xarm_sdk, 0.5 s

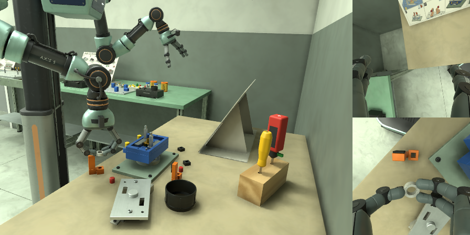R 166 -345 83, 0 0 -100, 93 35 0, 15, tips 0 -18 129, 12 15 130, -12 14 130. L 462 259 340, 47 0 -88, -62 -71 -33, 126, tips 0 75 145, 12 -74 147, -12 -74 147. Base. Camera 298 -1071 418, 12 95 -28, 99 -12 5
right.set_servo_cartesian([166.1, -345.4, 83.2, -179.9, 0.0, 110.8])
right.set_gripper_position(103)
right.move_thumb(0.0, -17.8, 128.7)
right.move_index(11.5, 14.8, 130.3)
right.move_middle(-11.5, 14.5, 130.2)
left.set_servo_cartesian([461.7, 259.1, 340.2, -159.4, -19.5, -48.3])
left.set_gripper_position(850)
left.move_thumb(0.0, 75.1, 145.4)
left.move_index(11.5, -74.1, 146.5)
left.move_middle(-11.5, -74.1, 146.5)
base.move(0.0, 0.0, 0.0)

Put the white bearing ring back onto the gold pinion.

right.set_servo_cartesian([268.3, -262.4, 141.4, -179.8, -0.2, 110.8])
right.set_gripper_position(5)
right.move_thumb(0.0, -15.0, 127.2)
right.move_index(11.5, 12.3, 129.2)
right.move_middle(-11.5, 12.0, 129.1)
left.set_servo_cartesian([461.9, 259.9, 340.0, -159.6, -19.5, -48.3])
base.move(0.0, 0.1, 0.0)
